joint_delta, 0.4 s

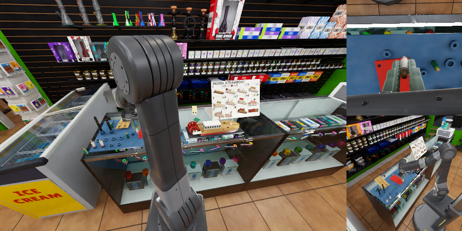R joints -45 19 91 0 70 29, 397 250 128, 0 0 -100, -29 96 0, 13. Torso joints 480. Head 4 36. Camera -82 7 579, 81 6 -59, 7 -100 0

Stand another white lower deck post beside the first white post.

R636460545497492341494 E501500
